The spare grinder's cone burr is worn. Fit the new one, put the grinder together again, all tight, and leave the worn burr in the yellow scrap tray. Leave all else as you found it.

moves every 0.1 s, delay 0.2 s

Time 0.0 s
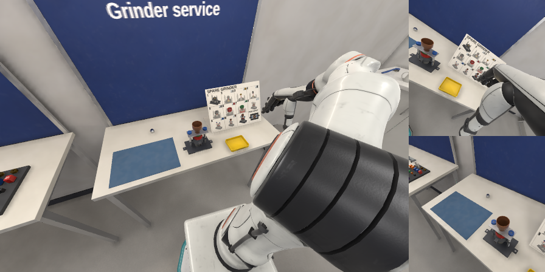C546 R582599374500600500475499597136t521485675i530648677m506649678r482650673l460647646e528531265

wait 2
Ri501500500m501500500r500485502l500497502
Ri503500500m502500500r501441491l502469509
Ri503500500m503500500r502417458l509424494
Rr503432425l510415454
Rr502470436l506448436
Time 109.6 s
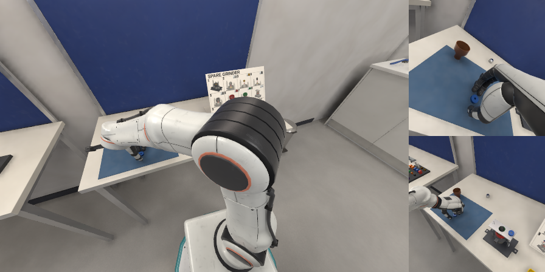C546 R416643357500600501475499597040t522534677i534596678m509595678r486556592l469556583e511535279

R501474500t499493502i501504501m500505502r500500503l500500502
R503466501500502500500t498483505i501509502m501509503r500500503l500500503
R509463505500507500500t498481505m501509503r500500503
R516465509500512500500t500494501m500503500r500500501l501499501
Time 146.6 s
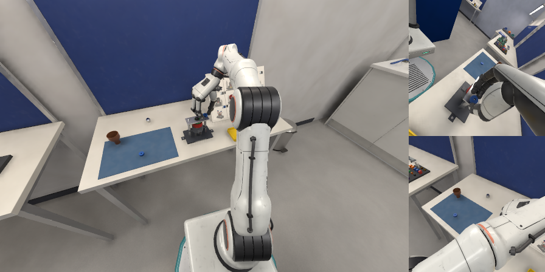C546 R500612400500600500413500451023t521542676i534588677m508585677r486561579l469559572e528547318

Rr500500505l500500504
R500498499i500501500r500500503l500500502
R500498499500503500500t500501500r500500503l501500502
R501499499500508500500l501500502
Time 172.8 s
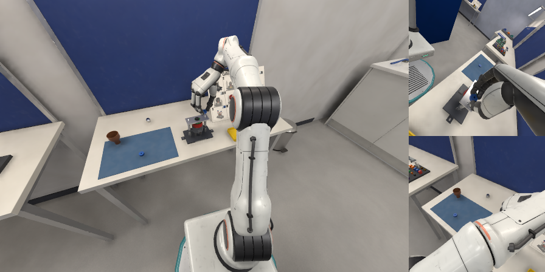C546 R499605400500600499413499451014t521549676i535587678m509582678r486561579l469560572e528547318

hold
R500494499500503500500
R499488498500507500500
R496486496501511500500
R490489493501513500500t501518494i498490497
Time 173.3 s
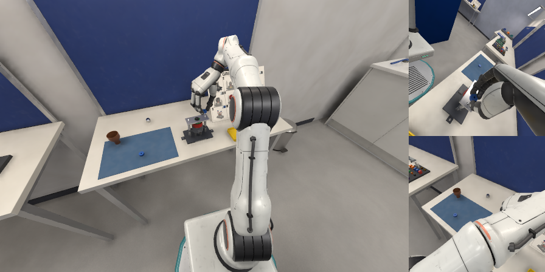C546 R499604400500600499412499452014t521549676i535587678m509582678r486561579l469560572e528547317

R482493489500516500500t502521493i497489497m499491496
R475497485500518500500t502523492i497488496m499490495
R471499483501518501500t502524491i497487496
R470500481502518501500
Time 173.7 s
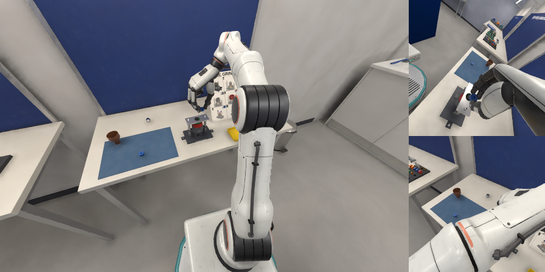C546 R495600397500600499404500471014t521549676i534587678m509582678r486561579l469560572e528543310

R470501481502518501500
R470501481502519501500
R470501482501519501500
R469500482501518501500
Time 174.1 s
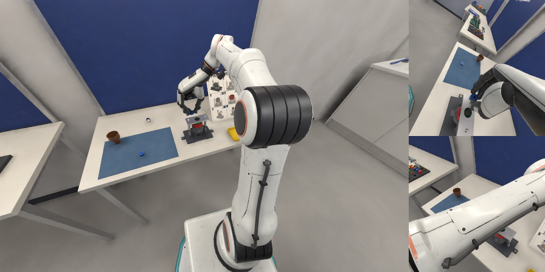C546 R482600390501600499400500497013t522550675i534588678m508582677r486561579l469560572e526536294

R469501483502518501500
R469502483502519501500
R469502482501518501500
R469502482501518501500
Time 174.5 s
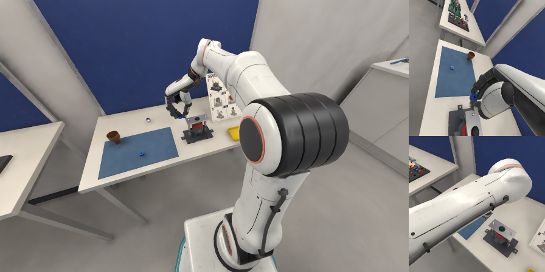C546 R468601383501600499403501525013t522550675i534588678m508582677r486561579l469560572e526533281

R471504482502518501500
R473507483502519501500
R476511484501518501500
R478516485501518501500
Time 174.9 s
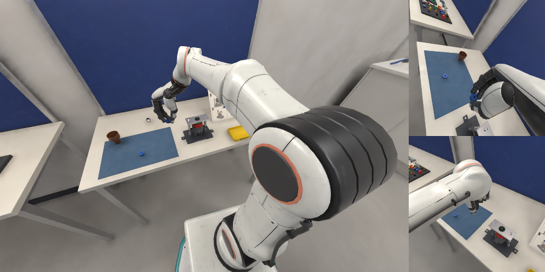C546 R455603376500600499414501551013t522550675i534588678m508582677r486561579l469560572e528532270

R480520486501518501500t501523492i497485495
R482521486501518500500
R483522487501518500500
R483522488501518500500
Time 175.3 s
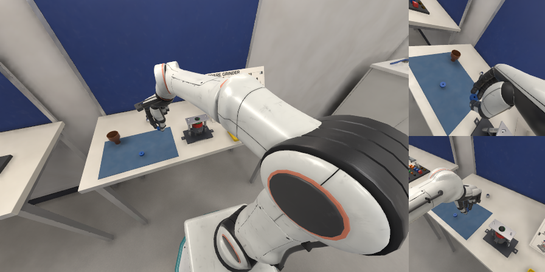C546 R445610370500600499432500573013t522550675i534588678m508582677r486561579l469560572e531532266

R482523488501518500500
R482523489501518500500
R483528489501517500500
R485532490501515500500
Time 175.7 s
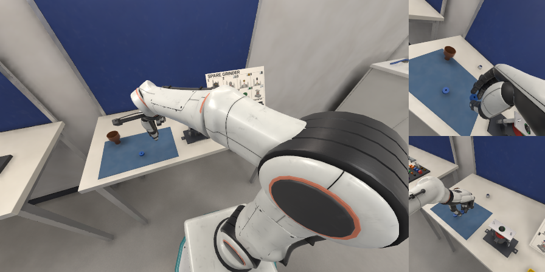C546 R437620365500600500454500589013t521550675i534588678m508582677r486561579l469560572e529532268

R491534493500510500500
R497531497
R501524499
R502516499500500501500t501520493i498487495m500491496
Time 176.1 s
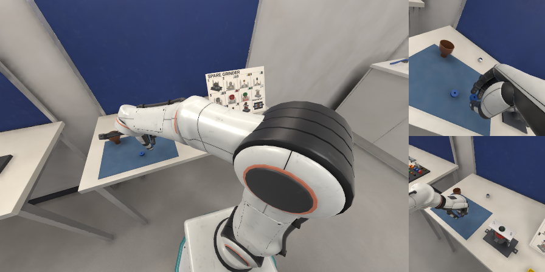C546 R431631361500600501473499596013t521550675i534588678m508582677r486561579l469560572e523532273

R502507499t501523492i497485495m500490496
R501501500t500516495i498489497m500493498
R501499500t500515496i498490497m500494498
hold
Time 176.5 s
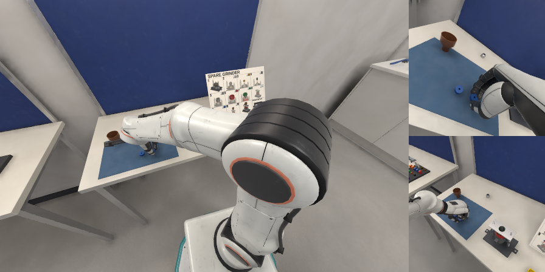C546 R431641361500600500475500597013t521550675i534587678m508582677r486561579l469560572e520533275

Rt501516495m500493497
hold
R501499500
R501499501
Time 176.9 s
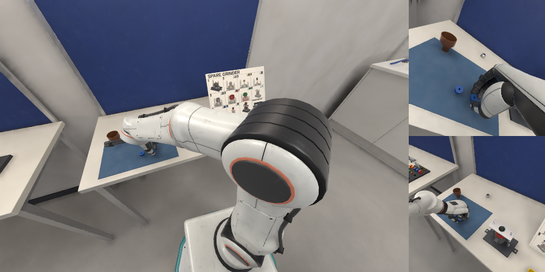C546 R431641361500600500475500597014t520549676i534587678m509582678r486561579l469560572e520533275

hold
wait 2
R501501500
R501503500
R501504500
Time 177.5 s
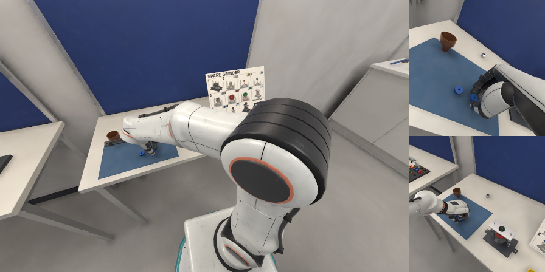C546 R431641361500600500475500597014t520549676i534587678m509582678r486561579l469560572e520533275

R501503499
R501502499
Rt502517494i498489496m500493496
Rt503520493i497488496m500491496
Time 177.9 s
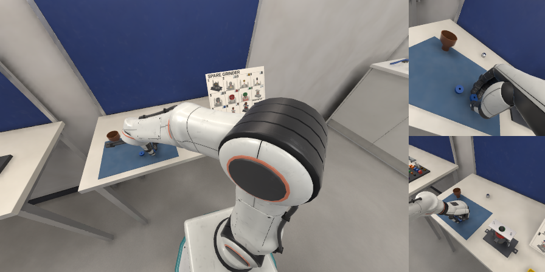C546 R431643361500600500475499597014t520549676i534587678m509582678r486561579l469560572e519533275

Rt503523492i497487496m500490496
Rt502518494i498490497m500493497
Rt500506498i500496499m500498499
Rt500499500i501500500m500501500
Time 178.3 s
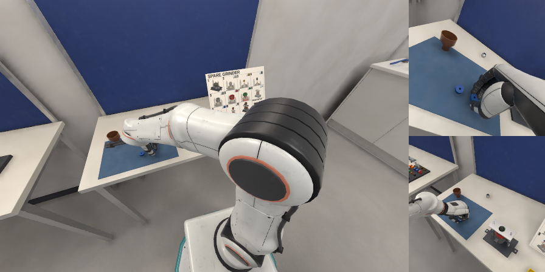C546 R431643361500600501475499597014t521549676i534587678m509582677r486561579l469560572e519533275

Rt500499500i500501500m500501500
Rt500498500i499502500m500502500
Rt500498500i499503500m500503500
Rt500494500i500506500m500508500r500499502l500499502
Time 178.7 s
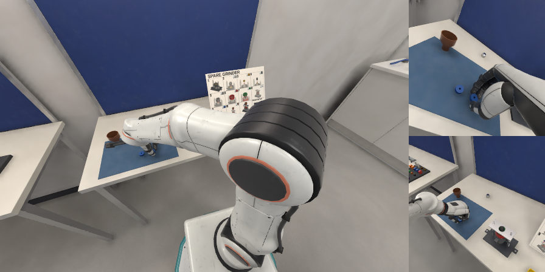C546 R431643361500600501475499597017t521547676i535588678m509583678r486561579l469560572e519533275

Rt500491500i500509500m500513500l501497506
Rt501489500i500510500m500509500r500497509l501498504
Rt501491501i499508500m500504500r500498506l501498507
Rt501494501i499505500l500500505
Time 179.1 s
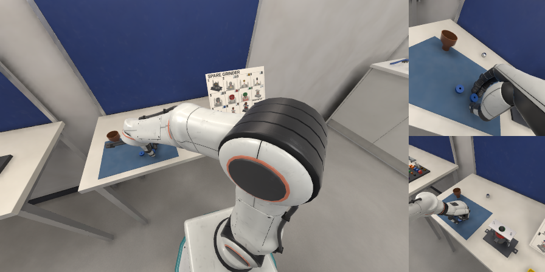C546 R431643361500600500475499597029t520542676i534593678m509592677r486560581l469558574e519533275

Rt500500501r500499507l501498507
Rt501512498i500495499m500496499r500499504l501499502
Rt502522495i499489498m500491497r500501499l501500498
Rt502528492i499486497m500489496r500500496l501501496
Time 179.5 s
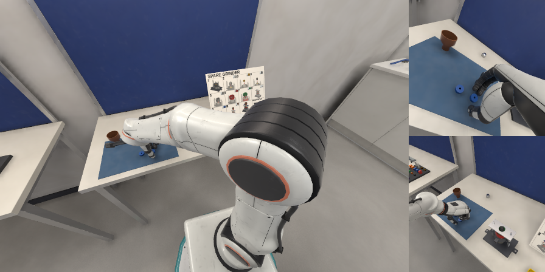C546 R431643361500600500475500597042t521535676i533601678m509596677r486557589l469556582e519533275

Rt502519494i499490498m500491497r500500496l501501496
Rt499483504i501502502m500508503r500500503l500499504
Rt499479505i501503502m500510504r500500503l500498504
Rt499478505i501503502m500511504
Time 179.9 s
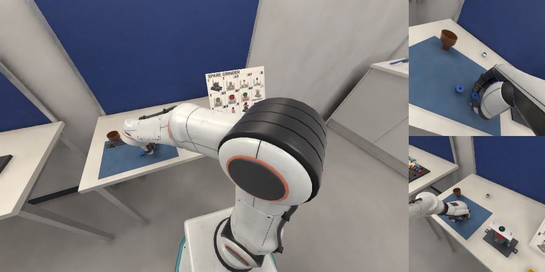C546 R431643361500600500475500597015t522553672i533593676m509587675r486557588l470557580e519533275

Rt499493502m500502501r500500503l500500502
R502496500t500497500
R502490500t500499499i500499499m500498499
R501479500t500502499
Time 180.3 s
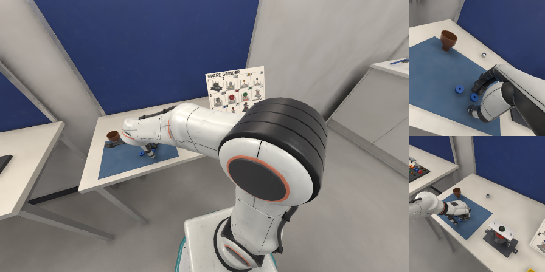C546 R431643361500600501475499597040t521535677i534596679m509597679r486557591l470555584e519533275

R501470499t500503500
R505465502t500501500i500502500m500502500
R512463507500499500500
R518464512t500497500i500504500m500504500
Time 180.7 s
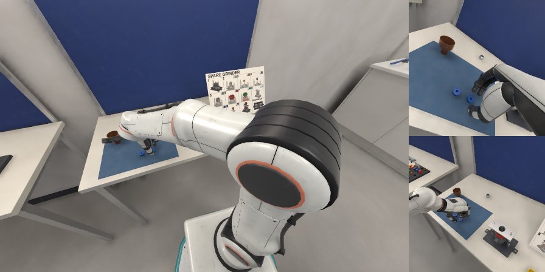C546 R431635361499600501475499597038t521536677i534595678m509595678r486557593l470555585e522532273

R524468515500499500500
R527471518500498500500t500496500i500505500m500505500
R529472519t500496500
R528472520500498499500t500496500i500504500m500504500
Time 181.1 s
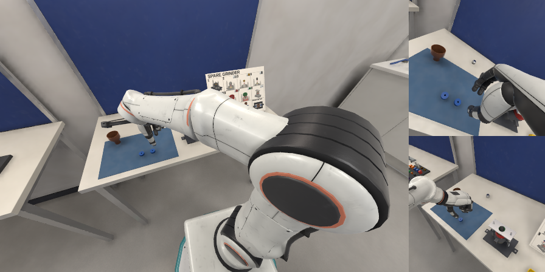C546 R438620366499600501474499596044t521534677i534599678m509599678r486557593l470555585e528532269

R528472519500498499500t500496500i500504500m500504500
R529475519t500496500i500504500m500504500
R532480520500499500500t500495500i500504500m500504500
R535486521500498500500i500503500m500503500
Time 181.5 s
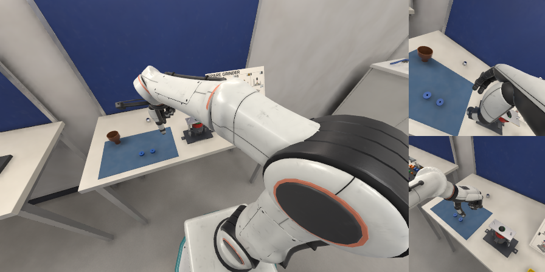C546 R448610373499600500471499596052t521530677i534603678m509604678r486557593l470555585e531532266

R538491521t500496500i500504500m500504500
R540495521501499499500t500496500i500504500
R539497520501498499500t500496500i500504500m500504500
R538497519t501496500i500503500m500503500
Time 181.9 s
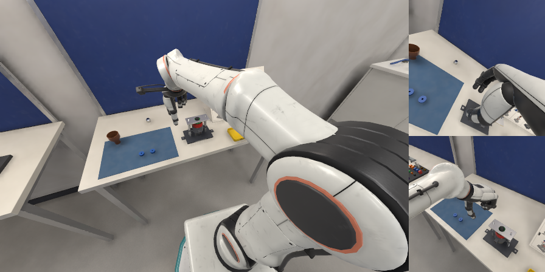C546 R464602383499600500468500595063t521524677i534609678m509609678r486557593l470555585e532532264

R538497520500499500500t501496500i500503500m500504500
R533501517500499500500t500496500i500504500m500503500
R526508514501499499500
R517512509m500501500
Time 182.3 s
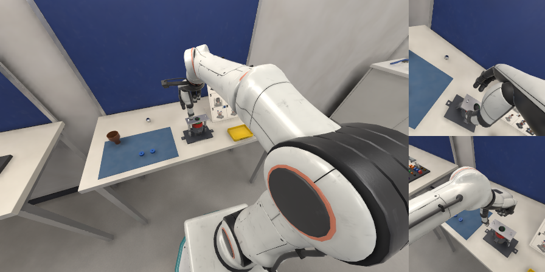C546 R481601392499600500466500594073t521519677i534613678m509614678r486557593l470555585e530532265

R508513503
R502509499
hold
R500500499
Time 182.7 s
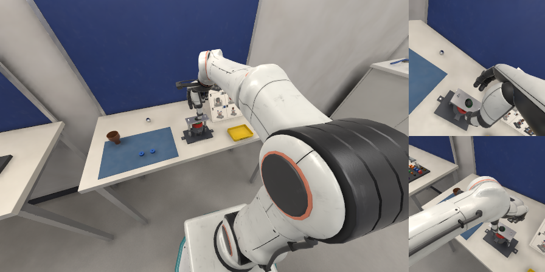C546 R488605396499600500465499594078t521517677i534616678m509616678r486557593l470555585e530532267

hold
hold
hold
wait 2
R500500499
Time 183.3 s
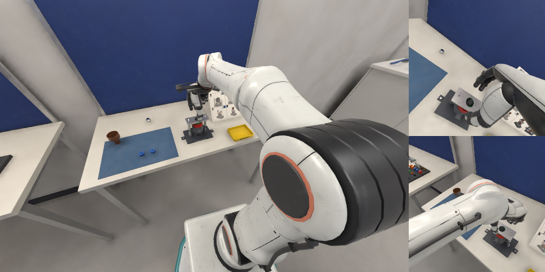C546 R488606396500600501465499594078t521517677i534616678m509616678r486557593l470555585e530532267

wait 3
R501501500
R501503500i500499500
R501505500
R501507500t500501500m500499500
R501509499
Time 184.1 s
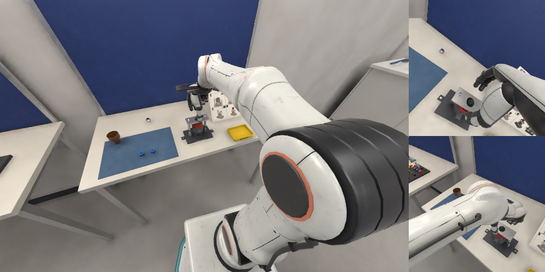C546 R488607396500600501465499594078t521517677i534616678m509616678r486557593l470555585e530532267

R501510499
R501510499t500505500i499497500m500498500r500500499l501500499
R501510499t500502500i500498500m500499500r500500501
R501509500t501507499i499496500m500496499r500500499
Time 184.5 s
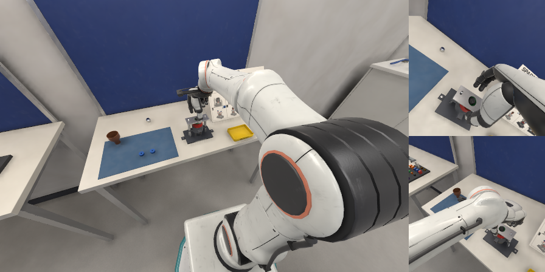C546 R488611396500600501465499594076t521517677i534615678m509615678r486557593l470555585e530532267

R501507500t500500499i500499500m500499500r500500501
R501505500t500499500
R500503500i500501500
hold
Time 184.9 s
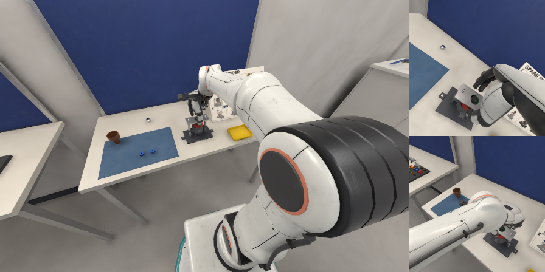C546 R489615396500600501465499594069t522522676i533612678m509612678r486557593l470555584e529532268

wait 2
Rt500505500i500495500m500495500
R501500500
Rt500505500i500495500m500495500
Rt500504500i500495500m500495500
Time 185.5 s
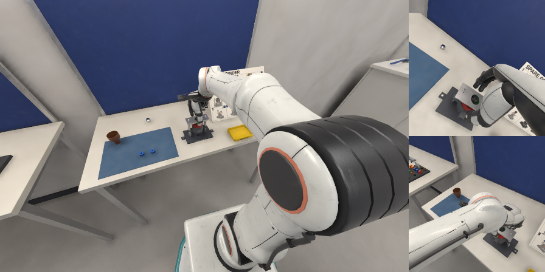C546 R488616396500600501465499594069t521521677i533612678m509612678r486557594l470555584e529532268

Rt500504500i500495500m500495500
Rt500504500i500495500m500495500
Rt500504500i500495500m500495500
Rt500504500i500495500m500495500
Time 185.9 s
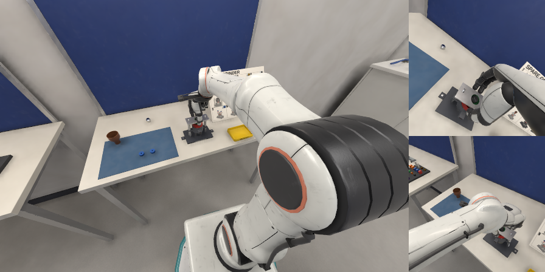C546 R488616396500600501465499594056t522527677i533604678m509604678r486557594l470555584e529532268

Rt500504499i500499499m500498499
Rt501513498i500495499m500494498r500500497l500501498
Rt501522495i499490498m500490496r500500496l500500496
Rt502525495i499488498m500488497r500500496l501500496
Rt502525494i499487497m499487496r500500496l501501496
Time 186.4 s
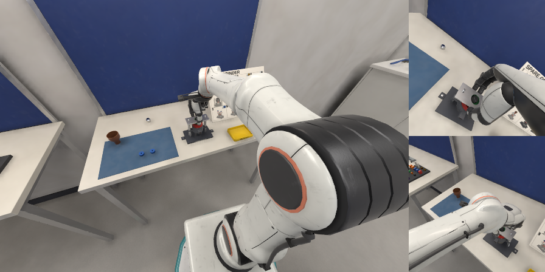C546 R488616396500600501465499594051t522529677i534601678m509601678r486557594l470555584e529532268

Rr500500496l501501496
Rr499500496
Rr499501496l500501497
Rr500501496l500501497
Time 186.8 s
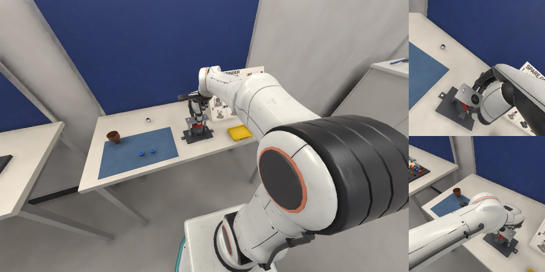C546 R488616396500600501465499594048t522531676i534601678m509601678r486557587l471556578e529532268

hold
R501498499r500501497l500501497
R501497499
R501496500r499502498
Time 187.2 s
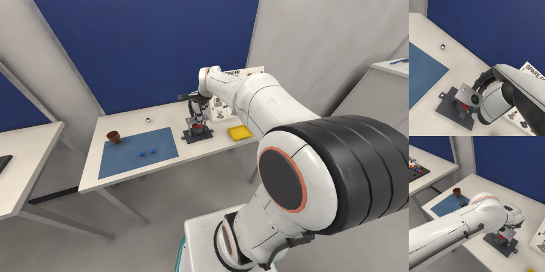C546 R488616396500600501465499594048t522531676i534601678m509601678r486558583l470558575e529532268

hold
R501497499
R501496499r500502499l500501500
hold
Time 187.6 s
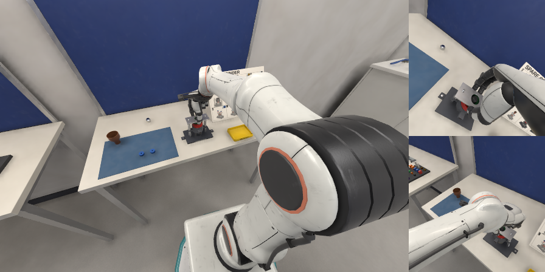C546 R489615396500600501465499594048t522531676i534601678m509601678r486559580l469559572e529532268

R501497500
hold
R501498499
hold
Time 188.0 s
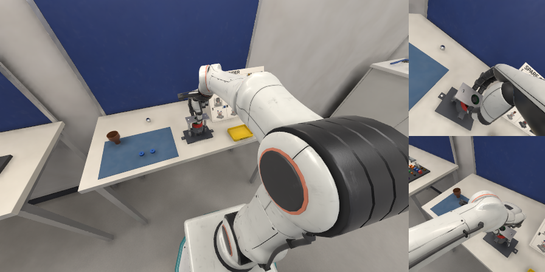C546 R489614396500600501465499594048t522531676i534601678m509601678r486561580l469559572e529532268

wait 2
R501496499
R501493499
R501492499
R500493499
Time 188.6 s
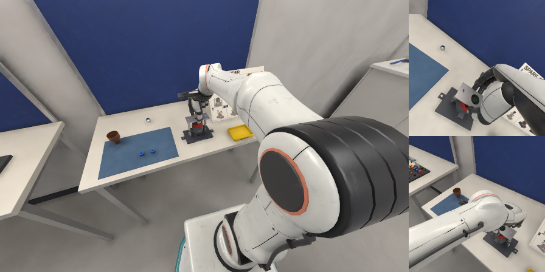C546 R489614396500600501465499594048t522531676i534601678m509601678r486561580l469560572e530532268

R500493499
R501493499
R501493499
R501492499
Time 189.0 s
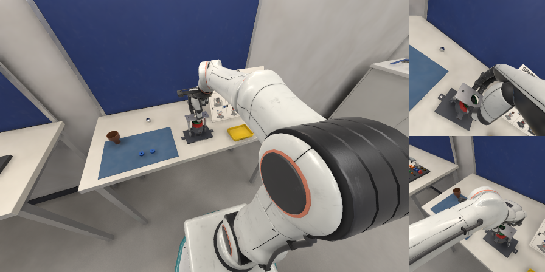C546 R488611396500600501465499594048t522531676i534601678m509601678r486561580l469560572e530532267

R501489500
R499485499
R492485494
R483487489
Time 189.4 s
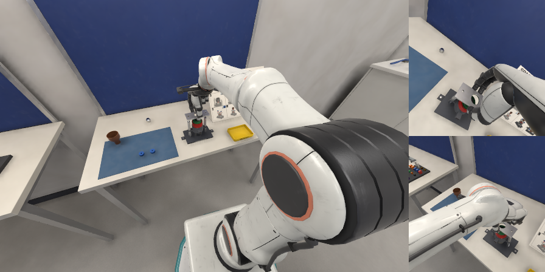C546 R489608396500600501465499594048t522531676i534601678m509601678r486561580l469560572e530532267

R474492484
R468498481
R467501480
R467501480
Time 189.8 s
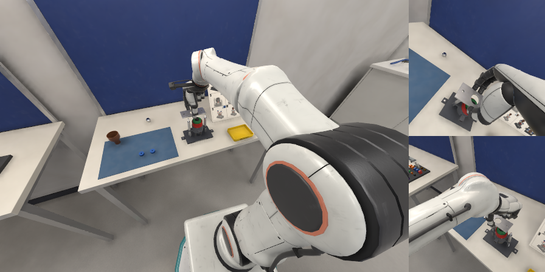C546 R484603393500600501465499594048t522531676i534601678m509601678r486561580l469560572e531532264

R468501481
R467502482
R468502482
R468502482
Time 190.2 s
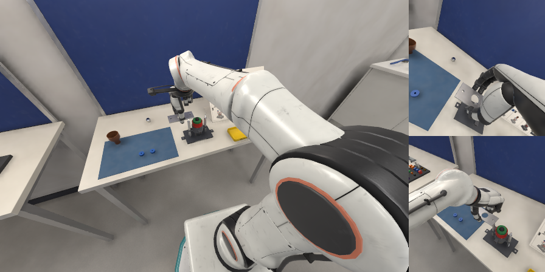C546 R467604384500600501465499594048t522531676i534601678m509601678r486561580l469560572e532532263

R467501482
R467500482
R468502482
R469505482
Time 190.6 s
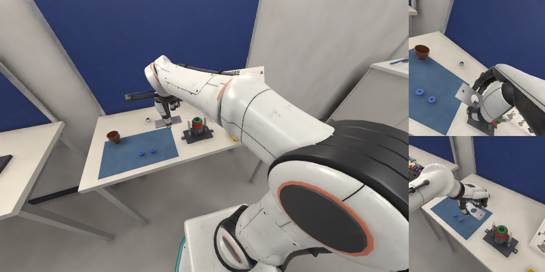C546 R455605377500600501465499594048t522531676i534601678m509601678r486561580l469560572e532532265

R470511483
R473517485
R476524486
R478527487
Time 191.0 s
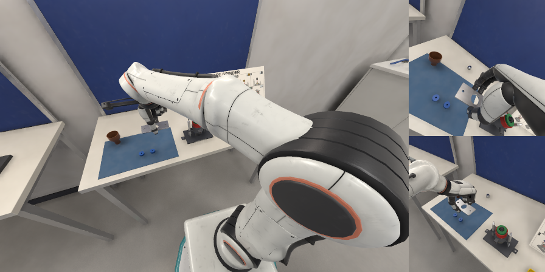C546 R439607368500600501465499594048t522531676i534601678m509601678r486561580l469560572e529532268

R479529487
R480528488
R484530490
R490533494
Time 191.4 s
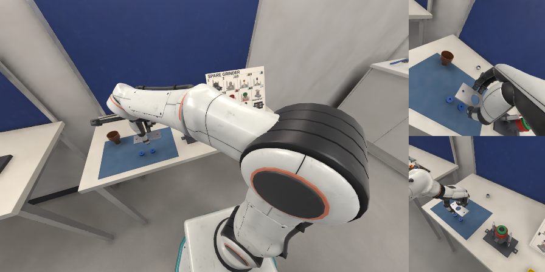C546 R428619363501600501465499594048t522531676i534601678m509601678r486561580l469560572e525532272

R495531497
R499527498
R501519499
R502512499
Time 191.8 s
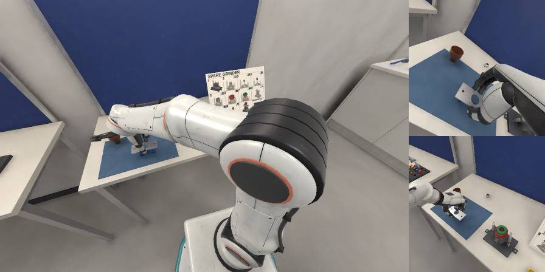C546 R423633360501600501465500594048t522531676i534601678m509601678r486561580l469560572e519533275

R501504500
hold
hold
hold
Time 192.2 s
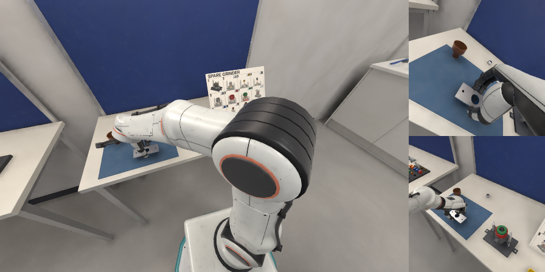C546 R423639360500600501465499594048t522531676i534601678m509601678r486561580l469560572e517533276

Ri498487497m500487496
hold
R502499500
hold
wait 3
